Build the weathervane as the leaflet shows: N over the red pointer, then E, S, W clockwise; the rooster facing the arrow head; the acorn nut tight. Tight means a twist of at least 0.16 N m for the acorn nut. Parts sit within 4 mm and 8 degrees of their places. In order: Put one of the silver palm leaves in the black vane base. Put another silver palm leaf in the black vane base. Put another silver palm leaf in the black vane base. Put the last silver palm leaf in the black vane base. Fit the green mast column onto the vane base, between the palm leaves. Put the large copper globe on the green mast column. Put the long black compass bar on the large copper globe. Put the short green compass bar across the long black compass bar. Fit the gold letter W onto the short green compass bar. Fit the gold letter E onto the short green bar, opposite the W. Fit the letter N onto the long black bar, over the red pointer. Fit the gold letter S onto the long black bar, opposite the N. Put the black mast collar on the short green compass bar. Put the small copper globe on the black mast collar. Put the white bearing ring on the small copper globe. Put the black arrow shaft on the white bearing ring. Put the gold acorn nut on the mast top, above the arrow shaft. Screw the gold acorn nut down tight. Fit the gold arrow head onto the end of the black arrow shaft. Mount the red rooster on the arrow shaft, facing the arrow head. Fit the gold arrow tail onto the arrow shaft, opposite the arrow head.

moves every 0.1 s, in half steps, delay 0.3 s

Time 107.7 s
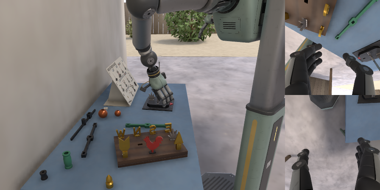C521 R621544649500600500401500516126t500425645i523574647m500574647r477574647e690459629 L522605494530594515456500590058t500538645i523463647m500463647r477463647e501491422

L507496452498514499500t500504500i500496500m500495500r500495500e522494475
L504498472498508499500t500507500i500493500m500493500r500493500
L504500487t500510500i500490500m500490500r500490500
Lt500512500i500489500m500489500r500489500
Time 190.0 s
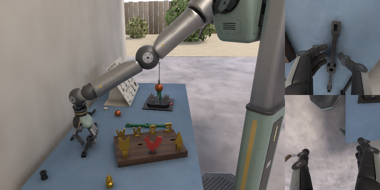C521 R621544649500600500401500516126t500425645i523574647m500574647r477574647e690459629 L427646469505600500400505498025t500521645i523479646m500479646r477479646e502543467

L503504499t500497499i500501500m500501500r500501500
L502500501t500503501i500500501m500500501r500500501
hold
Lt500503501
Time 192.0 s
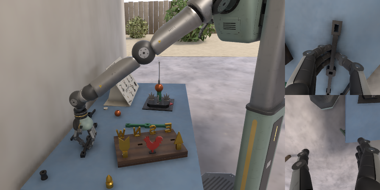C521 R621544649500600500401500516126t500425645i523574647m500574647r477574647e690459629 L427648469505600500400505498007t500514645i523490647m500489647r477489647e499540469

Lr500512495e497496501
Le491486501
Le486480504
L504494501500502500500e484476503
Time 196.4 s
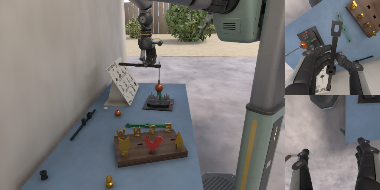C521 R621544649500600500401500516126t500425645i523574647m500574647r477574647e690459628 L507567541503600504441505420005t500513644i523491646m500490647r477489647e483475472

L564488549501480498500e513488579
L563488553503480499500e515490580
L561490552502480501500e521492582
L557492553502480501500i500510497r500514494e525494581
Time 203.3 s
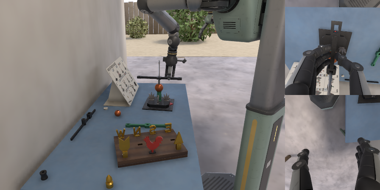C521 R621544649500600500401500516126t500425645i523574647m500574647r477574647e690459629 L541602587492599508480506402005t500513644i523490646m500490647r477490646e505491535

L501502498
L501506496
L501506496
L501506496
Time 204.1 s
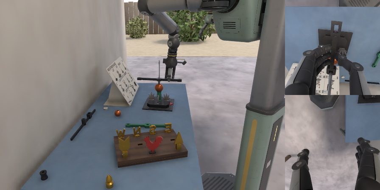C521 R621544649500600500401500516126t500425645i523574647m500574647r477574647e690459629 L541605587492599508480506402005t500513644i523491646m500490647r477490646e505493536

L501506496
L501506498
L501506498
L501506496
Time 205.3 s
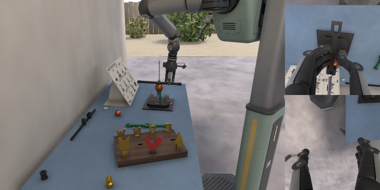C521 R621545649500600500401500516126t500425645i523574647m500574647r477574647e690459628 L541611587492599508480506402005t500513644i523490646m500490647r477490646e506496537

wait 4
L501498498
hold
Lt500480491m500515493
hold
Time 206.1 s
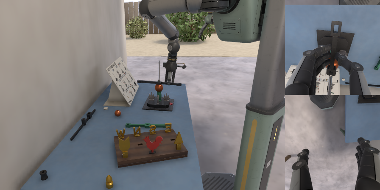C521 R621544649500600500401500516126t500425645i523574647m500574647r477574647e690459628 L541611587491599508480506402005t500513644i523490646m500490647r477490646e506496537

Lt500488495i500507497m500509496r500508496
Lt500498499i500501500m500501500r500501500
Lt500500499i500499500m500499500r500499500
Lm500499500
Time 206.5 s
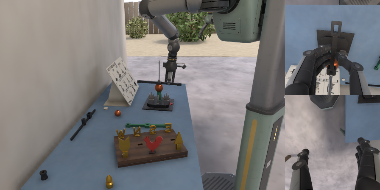C521 R621544649500600500401500516126t500425645i523574647m500574647r477574647e690459628 L541611588491599508480506402005t500513644i523491646m500491647r477490646e506496537

Lt500500499i500499500m500499500r500499500
Li500499500m500499500r500499500
Lt500504500i500496500m500496500r500496500
Lt500509501i500491500m500491500r500492500
Lt500513501i500489500m500489500r500489500
Lt500508500i500491500
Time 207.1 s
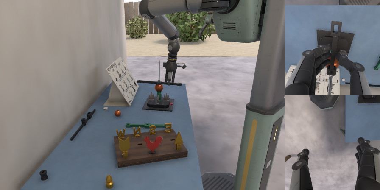C521 R621544649500600500401500516126t500425645i523574647m500574647r477574647e690459628 L541611588491599508480506402010t500515644i523488647m500488647r477488646e506496537

Lt500504500
hold
hold
hold
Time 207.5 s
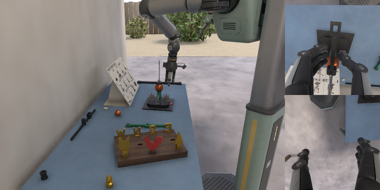C521 R621544649500600500401500517126t500425645i523574647m500574647r477574647e690459628 L541611588491599508480506402030t500526645i523478647m500478647r477478646e506496537

L501492496
L501482496
L504462495499500497500
L505448489
L498452466497498495500
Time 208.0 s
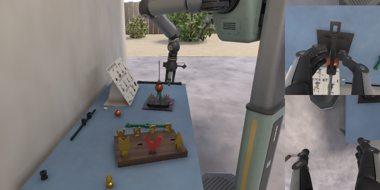C521 R621544649500600500401500516126t500425645i523574647m500574647r477574647e690459628 L541609587491599508480506402032t500526645i523476647m500477647r477476646e506495537

L487468441497498495500
L475490425499496497500e459488450
L470506420499496497500e462494448
L469514417497496497500
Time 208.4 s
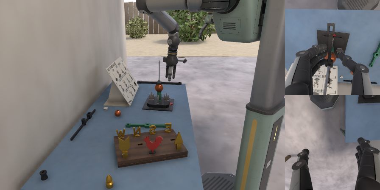C521 R621545649500600500401500516126t500425645i523574647m500574647r477574647e690459628 L540600581494600506481505402032t500526645i523476647m500477647r477476646e500490531

L470514420497496497500
L472514422499496497500
L472516420499496497500
L470514420499496497500e469502430
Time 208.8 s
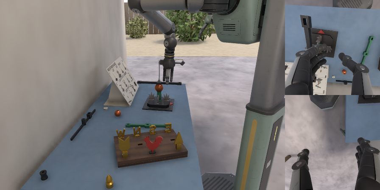C521 R621544649500600500401500516126t500425645i523574647m500574647r477574647e690460628 L534602564496600505485504401032t500526645i523476647m500477647r477476646e492490518

L470512420499496497500
L470512420499496497500e475520411
L472516422499496497500e482528409
L471522424499496497500e487526408
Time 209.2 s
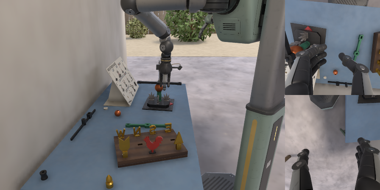C521 R621544649500600500401500516126t500425645i523574647m500574647r477574647e690460628 L527606547498600504488504401032t500526645i523476647m500477647r477476646e485491502

L474530429501496498500e496532411
L475542432498496499500e500534420
L478552437498496499500e504536428
L484562449e509542444
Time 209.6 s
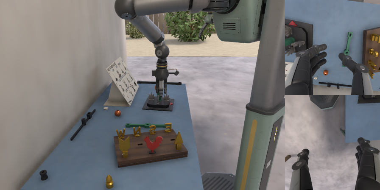C521 R621544649500600500401500516126t500425645i523574647m500574647r477574647e690459628 L521611531500600503491503400032t500526645i523476647m500477647r477476646e482497481

L489572455e509542463
L492574464e509536484
L494574471
L499566477e511540491
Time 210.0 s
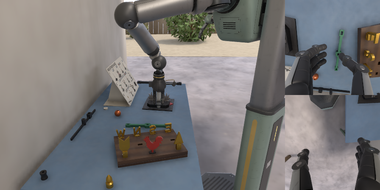C521 R621544649500600500401500517126t500425645i523574647m500574647r477574647e690459629 L517625519500600502493502400032t500526645i523476647m500477647r477476646e484506468

L501560477e512540489
L499540483
L499522491
L501510496
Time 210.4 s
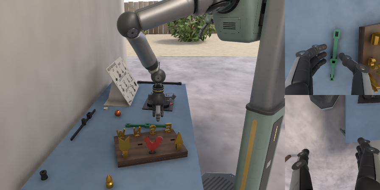C521 R621545649500600500401500517126t500425645i523574647m500574647r477574647e690459629 L516640513500600502493502400032t500526645i523476647m500477647r477476646e486514466

hold
hold
L501498498
hold
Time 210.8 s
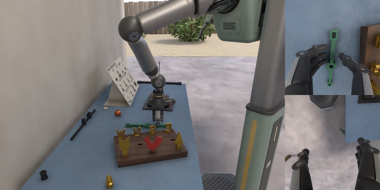C521 R621544649500600500401500516126t500425645i523574647m500574647r477574647e690459629 L516643512500600502493502400032t500526645i523476647m500477647r477476646e487516466

L501500498t500499500
L501502498i500501500m500501499r500501500
L501506498t500498500m500503499
L502510501t500494498i500503499m500504499r500503499
L502512501t500497500i500503500m500502500r500502500
L503514499t500496499i500502500m500501500
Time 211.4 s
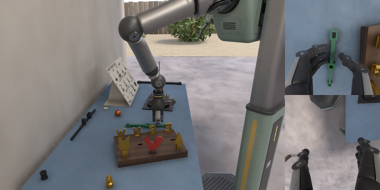C521 R621544649500600500401500516126t500425645i523574647m500574647r477574647e690459629 L516644512500600503493502400030t500525645i523477647m500478646r477477646e487516466

L503514499t500491498i500505499m500504499r500505499
L501510498t500500501i500501500m500501500r500502500
L501506498t500497500i500502500m500502500r500502500
Lt500504502i500499501m500499501r500499501
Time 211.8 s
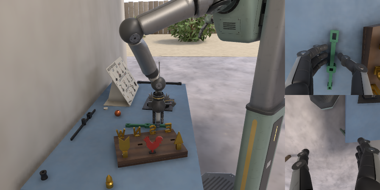C521 R621544649500600500401500516126t500425645i523574647m500574647r477574647e690459629 L517647512500600502493502400022t500520644i523480646m500480646r477479646e487518468

L501500498t500503501
L501500498
Lm500499500
hold
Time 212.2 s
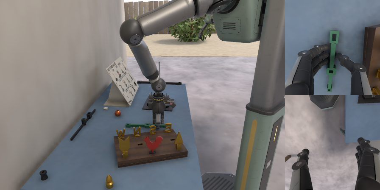C521 R621544649500600500401500516126t500425645i523574647m500574647r477574647e690459629 L517648512500600502493502400022t500520645i523480647m500481647r477480646e487519468

hold
hold
hold
L502498501
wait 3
Lt500497500i500504500m500504500r500504500
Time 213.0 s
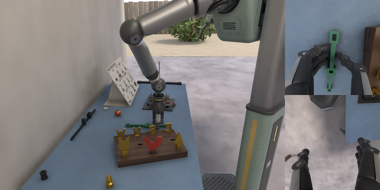C521 R621544649500600500401500516126t500425645i523574647m500574647r477574647e690459629 L517648512500600502493502400024t500521645i523480647m500480647r477480647e488519468

Lt500495500i500505500m500505500r500505500
Lt500495500i500505500m500505500r500505500
Lt500495500i500505500m500505500r500505500
Lt500495500i500505500m500505500r500505500
Lt500495500i500506500m500505500r500505500
Lt500499500i500506500m500505500r500505500
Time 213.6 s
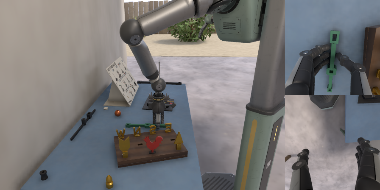C521 R621544649500600500401500516126t500425645i523574647m500574647r477574647e690459629 L517648512500600502493502400015t500517645i523485647m500485647r477485647e488519468

Lt500496498i500503499m500502499r500502499
Lt500486494i500507497m500506497r500506497
Lt500477489i500510495m500510495r500510495
Lt500476487i500512494m500511495r500512495
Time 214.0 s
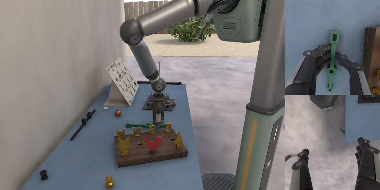C521 R621544649500600500401500516126t500425645i523574647m500574647r477574647e690459629 L517648513500600503493503400009t500516646i523489648m500489647r477489647e487519468

Lt500476487i500513494m500512495r500512495
Lt500477488
hold
hold
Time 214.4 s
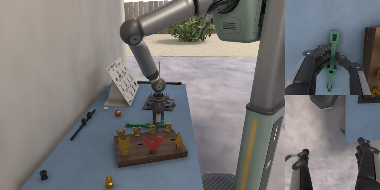C521 R621544649500600500401500516126t500425645i523574647m500574647r477574647e690459629 L517648512500600502493502400006t500513644i523489647m500489646r477489646e488519468

L501492498
L501482498
L500466500
L500452500
L503440499
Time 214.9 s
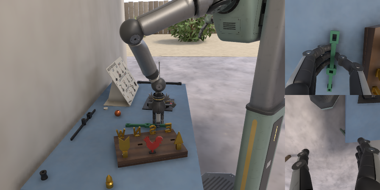C521 R621544649500600500401500516126t500425645i523574647m500574647r477574647e690459629 L517646512500600502492502400006t500513644i523490647m500489646r477489647e487518467

L501430498500500500500e491460481
L499428497e491460481
L498428499500502500500e493462481
L497430501500508500500
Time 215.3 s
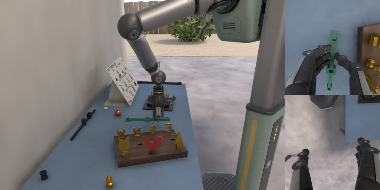C521 R621544649500600500401500516126t500425645i523574647m500574647r477574647e690459629 L517634512500600503493503400006t500513644i523490646m500489646r477489647e486511462

L494430505500512500500
L493430508499518502500
L492432512499522502500
L491436514499528502500
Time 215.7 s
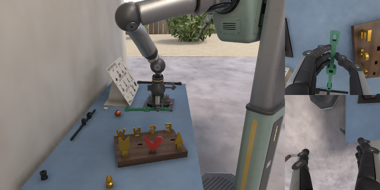C521 R621544649500600500401500516126t500425645i523574647m500574647r477574647e690459628 L516619513501600503488503401006t500513644i523490646m500489646r477489647e485503457

L490440518499532502500
L491444516499532502500
L493444517502534501500r500514494
L493446517502534501500e498472508
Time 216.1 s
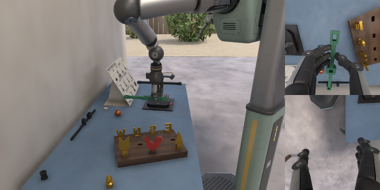C521 R621544649500600500401500516126t500425645i523574647m500574647r477574647e690459628 L514605516500600503468503405006t500513644i523490646m500489646r477489647e484497456

L490448518499532502500
L490448518499532502500
L493448521502532501500
L495450522502532501500
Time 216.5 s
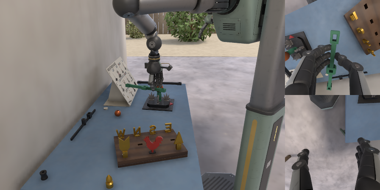C521 R621544649500600500401500516126t500425645i523574647m500574647r477574647e690460628 L511593520501600504445503417006t500513644i523490646m500489646r477489647e484492456

L495456522501532503500
L495458524501534503500
L497458524502534501500
L500460527502532501500e497468529
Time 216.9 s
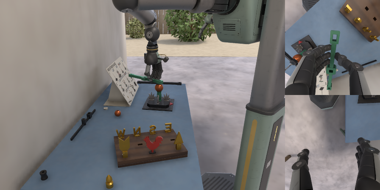C521 R621544649500600500401500516126t500425645i523574647m500574647r477574647e690460628 L510582525501600505426504433006t500513644i523490646m500489646r477489647e483487458

L503460532502532501500e497458537
L505462537502534501500e499456544
L509466538502534501500e501460544
L512468541501532503500e500468548
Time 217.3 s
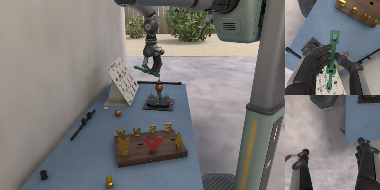C521 R621544649500600500401500517126t500425645i523574647m500574647r477574647e690459629 L509574532502600505411504454006t500513644i523490646m500489646r477489647e483481463

L514472544502532501500e501476551
L517478545502532501500
L519480548502532501500
L520480550502532501500
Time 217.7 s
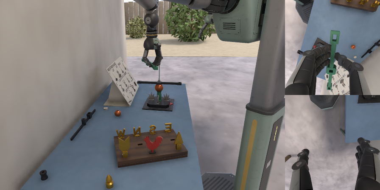C521 R621544649500600500401500516126t500425645i523574647m500574647r477574647e690459629 L511567541503600505402504478006t500513644i523490646m500489646r477489647e483473473

L522480557504534499500
L521488561504530499500
L520498563502524501500
L520508563502518501500e517496574
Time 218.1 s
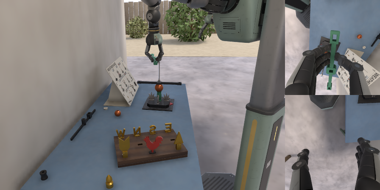C521 R621544649500600500401500516126t500425645i523574647m500574647r477574647e690459629 L516563553504600506400504503006t500513644i523490646m500489646r477489647e484470485

L519514560502512501500e519500569
L514518555502508501500
L511520545
L506512529503502499500
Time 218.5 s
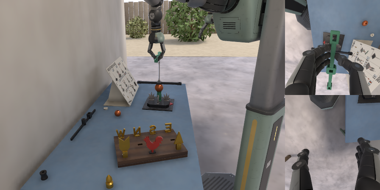C521 R621545649500600500401500517126t500425645i523574647m500574647r477574647e690459629 L520565568504600505402503518006t500513644i523490646m500489646r477489647e487469501

L502506515
L501502504502502501500
L500500500
hold
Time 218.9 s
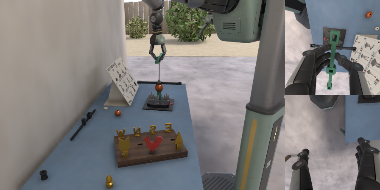C521 R621545649500600500401500516126t500425645i523574647m500574647r477574647e690459628 L521568576505600505402504520006t500513644i523490646m500489646r477489647e489471508

hold
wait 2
L499498496
L500498494
hold
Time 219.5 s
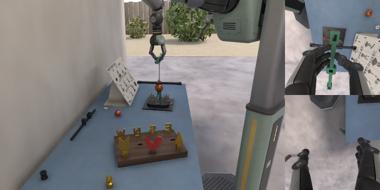C521 R621544649500600500401500516126t500425645i523574647m500574647r477574647e690459628 L521569576505600506402503521006t500513644i523490646m500489646r477489647e489472509

hold
hold
L499498497498500499500
L498500499
L498500499498498499500
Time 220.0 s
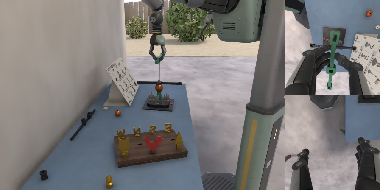C521 R621544649500600500401500516126t500425645i523574647m500574647r477574647e690459628 L521569576505600506402503521006t500513644i523490646m500489646r477489647e489472508

L499502497
L501502498
L501502496
L501504496
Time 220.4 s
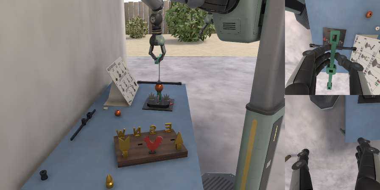C521 R621545649500600500401500516126t500425645i523574647m500574647r477574647e690459628 L521569576505600504402504520006t500513644i523490646m500489646r477489647e490472509

L501508496
L501510498
L499512497
L499518496
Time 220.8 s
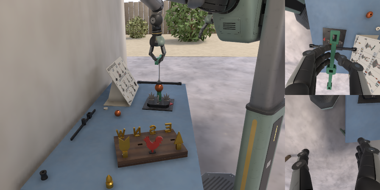C521 R621544649500600500401500516126t500425645i523574647m500574647r477574647e690459628 L521571576505600504402504520006t500513644i523490646m500489646r477489647e490473510

L499520496
L501522496
L501526498
L501528496
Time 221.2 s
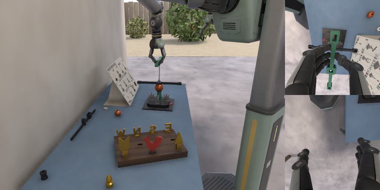C521 R621544649500600500401500516126t500425645i523574647m500574647r477574647e690459628 L521575576505600504402504520006t500513644i523490646m500489646r477489647e489475510

L501530496
L501530498
L501530498t500478489i500512495r500515493e505514512
L499530497
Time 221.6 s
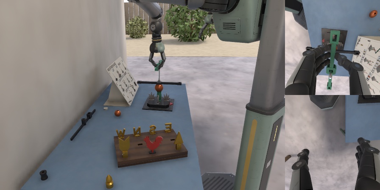C521 R621544649500600500401500516126t500425645i523574647m500574647r477574647e690459628 L521581576505600504402504520006t500513644i523490646m500489646r477489647e489479512

L499530496
L500530494
L501530496
L501530496
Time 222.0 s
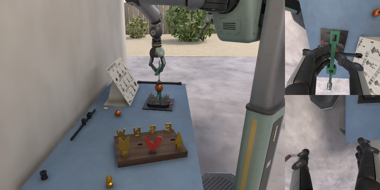C521 R621544649500600500401500516126t500425645i523574647m500574647r477574647e690459628 L521589576505600504402504520006t500513644i523490646m500489646r477489647e490483513

L501526498
L501524498
L501522498
L501516498
